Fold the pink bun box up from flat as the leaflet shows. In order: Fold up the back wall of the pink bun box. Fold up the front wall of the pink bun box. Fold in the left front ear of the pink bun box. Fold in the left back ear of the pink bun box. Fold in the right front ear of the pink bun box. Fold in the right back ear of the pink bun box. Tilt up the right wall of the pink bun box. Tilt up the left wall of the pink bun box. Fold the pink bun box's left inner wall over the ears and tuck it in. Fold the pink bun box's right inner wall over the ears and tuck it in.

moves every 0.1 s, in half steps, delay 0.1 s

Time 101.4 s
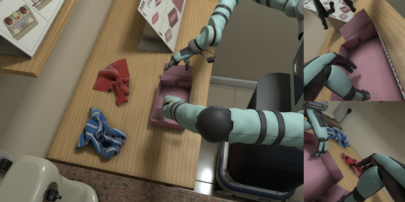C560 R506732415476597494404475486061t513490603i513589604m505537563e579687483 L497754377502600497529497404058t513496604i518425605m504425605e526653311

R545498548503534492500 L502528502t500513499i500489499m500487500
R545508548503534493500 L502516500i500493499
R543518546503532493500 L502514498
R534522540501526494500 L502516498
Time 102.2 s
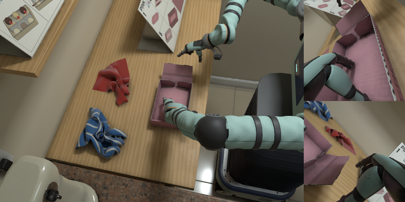C560 R521737431482598503404482522060t513490603i513589604m505537563e588688489 L497761377499600501531502405081t512511603i518411604m504412604e525663310

hold
hold
Lm499496502
R496500503
Lm499495502
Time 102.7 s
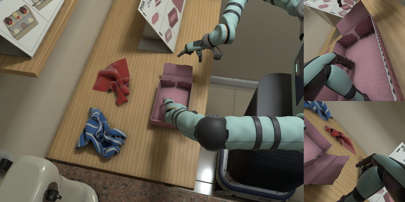C560 R521737431483598504404482522060t513490603i513589604m505537563e588688489 L497761377499600502531502405081t513511603i518411604m504412605e525663310

R498500502 Lt501499500
hold
Lm499494501
Lm499494500
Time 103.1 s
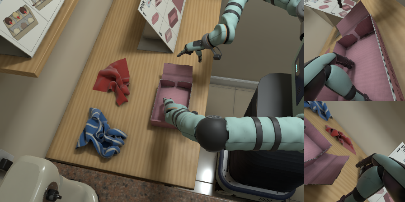C560 R520737432483598504404482522060t513490603i513589604m505537563e588689489 L497760377498600502531503405081t513511603i518411604m504412606e525663309

hold
Ri501500500m500499503 Lt500499500
Ri503500500m499504518
Ri504501500m498524537 Lm498494500
Ri504501500m499546538 Lt500499500
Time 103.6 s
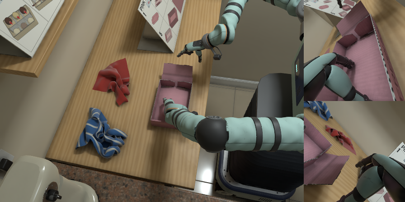C560 R520737432483598504404482522060t513490603i514588604m504536568e588689489 L497761377498600502530503405081t513510603i518411604m504411606e525663309

Rm501544524 Lt500498500m498493500
Rm499531507 Lt501497501
Rm500516500 Lt501496501
Lt501495501
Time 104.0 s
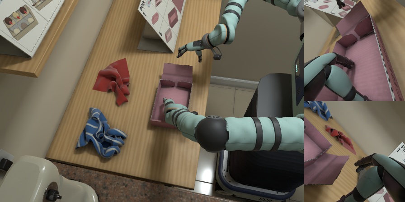C560 R520737432483598504404482522081t513490603i518590604m504582606e588688489 L497761377499600502530503405081t513510602i518411604m503411605e525663309

hold
R498514500
R500538498 Lt501497500m499497500
R501550490500500502500e494530489
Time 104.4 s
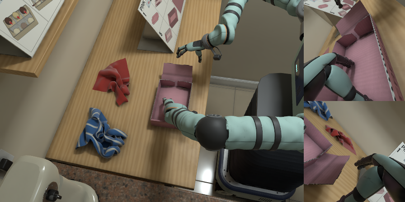C560 R520738432483598504404482522081t513490603i518590604m504590605e588689489 L497761377499600501530501405081t513509603i518411604m503405605e525663310

R499546478501500504500 Lm500501501
R495526468504500512500 Lt501496501m500502501
R498506460505500523500 Lm500503501
R499494452507500531500 Lm500505501
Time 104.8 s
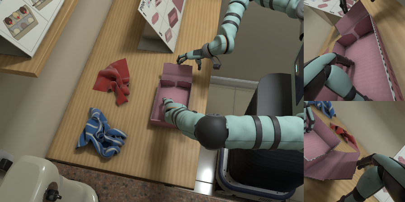C560 R520747427478598505405478522081t513490603i517590604m504590605e586697486 L497761377499600501531501405081t513509602i518411604m503405605e525662310

R498492446507502531500 Lt500496501m500505501
R498494442508502525500e479552452 Lm500506501
R496496442507504521500e476546447 Lt500495501m500507502
R491498449504506514500
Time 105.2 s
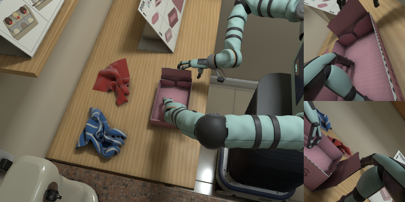C560 R519746416458590510412457521081t513490603i517590604m504590605e582709477 L497761377499600501531501405081t513510602i518411604m503406604e525662311

R486498462501506506500i501499500 Lm500508503
R482498476 Lm501509503
R478500487500500502500 Lm501511503
R477500493501496504500
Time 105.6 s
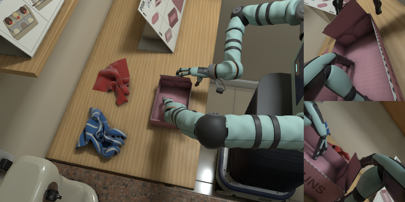C560 R516746407453587513416451523081t513490603i518588604m504590605e579715468 L497761377499600501531501405081t513510602i518411604m503406604e525662311

R483498496501492504500 Lm501512503
R491498495500484502500 Lt499495501i500499499m501513503
R497498490500476502500e489462522 Lm501514503
R496500488500472500500e488452526 Lm501515503
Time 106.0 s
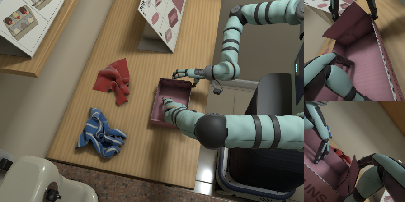C560 R513746406450586510416449518081t512488603i518588604m504590605e577712468 L497761377499600501531501405081t513510602i518412604m503406604e525662311

R494502489499466494500i500499500e492446527 Li500497499m501515503
R494502489499470490500i500497501e491448523 Lm501516504
R495504491500478486500t501502501i501496501 Li500496498
R495504493502484484500t502503501i501495502 Li500498499m501517503
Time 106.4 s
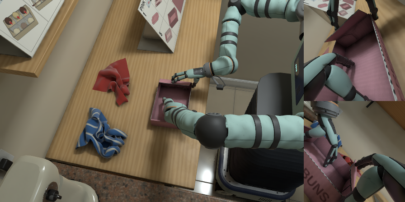C560 R512746404452588499412452499081t512488602i517588604m504590605e574702473 L497761378499600501531501405081t513510602i518411604m503407604e525662310

R495504495502486484500i501495502 Li500501500
R493506493501486478500t501504501i501494502 Lm501517503
R493510493502488469500 Lm501518503
R491512495503492465500 Li500497499
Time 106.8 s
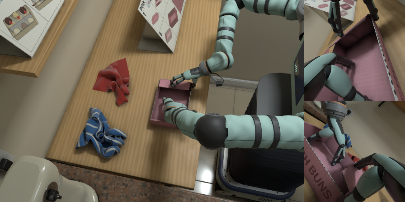C560 R511748402465593496407464489081t513489603i517584606m504590605e572695474 L497761378499600501531502405081t513509603i518414605m503408605e525663310

R490512497505498467500t500504500e471456478 Li500496499m502518503
R493506497505502477500 Lm502519502
Ri500501499
R498500498499500496500t500504500i500506498 Lm501520502
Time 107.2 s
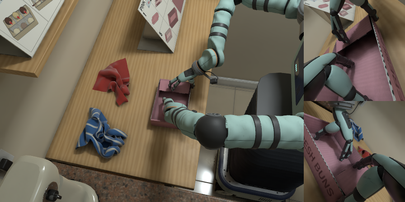C560 R511751402486599498402486486081t514491603i518581606m504590605e567686471 L497761378499600501531502405081t513509603i518411604m503408605e525663310

Rt500504501i500508498 L505518495m501520502
R498498500t499503501m499499500 Lm501520502
Rt499503501 Lm501520502
hold
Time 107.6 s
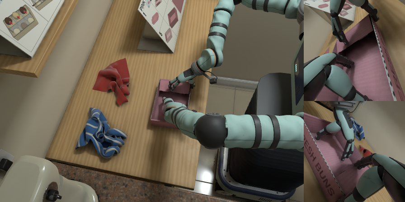C560 R511751402488599498402488485081t514491603i518588604m504590605e567686471 L496761378499600501531502405081t513509603i518410604m503409605e525663310

R500498500m500499500 Lm501521502
R508500501501496494500
R515502504503488492500
R518502510501476494500t499501500 Lm502521502
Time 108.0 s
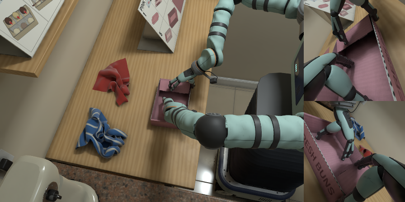C560 R511751402489599498402489484081t514493603i518589604m503591605e567685471 L496761378499600501531502405081t513509603i518410604m503409605e525663310

R514502514499468496500t499497500m500498501 Lm502522502
R501502518499468496500t500496500m500497501
R486500518502476498500t500496500
R476498514500492500500
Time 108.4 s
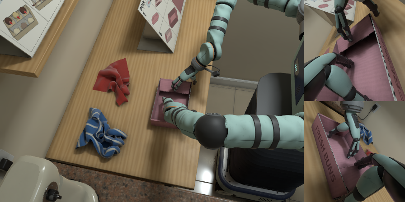C560 R514752405493600497407492464081t513491603i518589604m504590605e570682476 L496761378499600501531502405081t513509603i518410604m504409605e525663310

R469498508500508500500
R474498504500518500500m499499500 Lt499496501m501522501
R484498502500524500500
R488500502500526500500 Lm501522501
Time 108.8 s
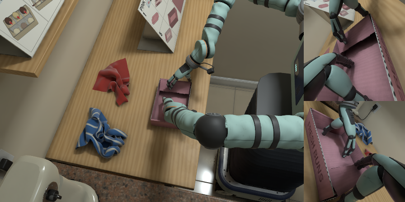C560 R508751407493600497406492466081t513489603i518589604m504589605e569681475 L496761378499600502531502405081t513509603i518410604m504410605e525662310

R488500502500526500500m498499500
R491500505500526502500e490506487 Lm501521502
R495500507500526500500e492506489 Lm501520502
R497502507502522500500t502503501
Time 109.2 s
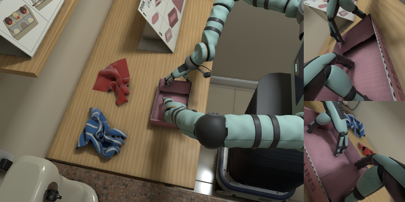C560 R506751408491600498402491484081t511487602i518589604m505590605e568683473 L496761378499600501531502405081t513509603i518410604m504412605e525663311

R497504505501514496500m496498501 Lm501519502
R494508503502500488500t504504502
R496512499501486482500t503506502i499493501m497495501 Lt500497500
R505512495502478484500t502511502i499492501m499489500
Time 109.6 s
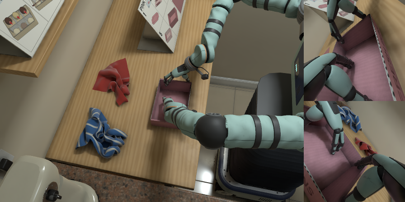C560 R506752409495600499400495492081t511488603i518589604m505590605e566683471 L497761378499600502531502405081t513509603i518410604m504412605e525663310

R513510494503472490500t501513502i500490501m500487500 Lm501518503
R517508493501468494500t502513501i500489500m500488500 Lm500518503
R516506496500468498500i500489500m499488500
R514506496500468500500t502507499i500490499m499488500 Lm500517502
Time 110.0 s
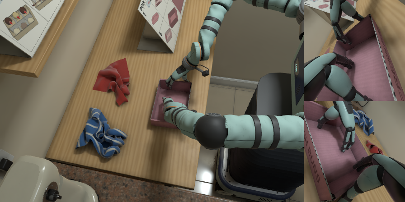C560 R508754408504600501404504471068t511498605i518577606m504580605e567681472 L496760378498600502531502405081t513508603i518410604m504412606e525663310

R512504498500468500500t501504499i500489500m500488500
R510502501502466498500t500509500i500488500m500502500 Lm500516502
R508502501502466498500t500512500i500488500e493474495
R508502499502468498500t500511500i500488500 Lm500515502
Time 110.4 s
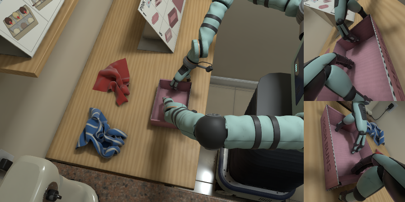C560 R511755408504600502415504448048t513507605i518563605m504571605e568679474 L497760378498600502530502405081t513508603i518410604m504412606e525663310

R506500497503468495500t500503500i500499500
R504500499505468493500t500504500i500502500
R504500499505468493500t500504500 Lt501498500m500514502
R502500500507468493500
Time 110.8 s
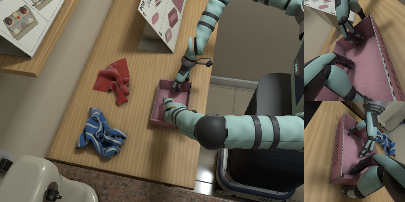C560 R512756408506600506430508429039t513516605i518559606m504576605e566673471 L497760378499600502530502405081t513507603i518410604m504412606e525663310

R502500498507472493500t500504500
R502500498503484495500t500504500 Lm500513502
Rt500504500
R500500500t500504500
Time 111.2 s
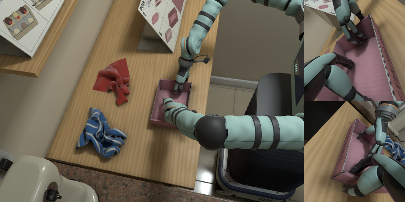C560 R513756408508599511445513418035t513521605i518561606m504576605e564673469 L497760378499600502530502405081t513507602i518410604m504412606e525663310

Rt500504500 Lm500513502
R500502498t500504500 Lt501499501
Lm500512502
R500502500t500504500
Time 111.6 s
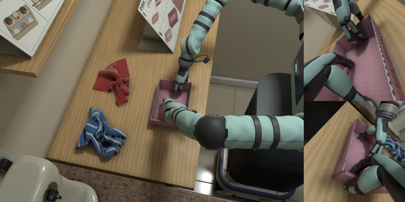C560 R513756408508599511445514418031t513525605i518561606m504576605e564673469 L497760378499600502530502405081t513507602i518410604m504412606e525663310

Rt499504500
Rt499504500 Lt502499500
R500500498t500505500 Lm500511501
Rt501510496i500491498m500496500 Lm500510501
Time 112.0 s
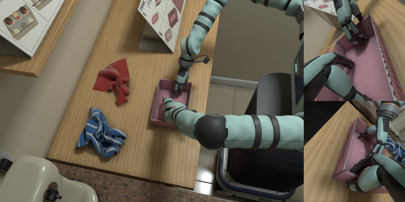C560 R513757408508599511445513418027t512529605i518561606m504576605e564674469 L497760378499600502530502405081t513507603i518410604m504412606e525663310

R500502498t503525488i499480494m500490499
Rt506536477i499472489m500485498 Lm500510502
Rt507536476i499473489m500487498
R497498496t507537476i499472488m500490498 Lm500509502
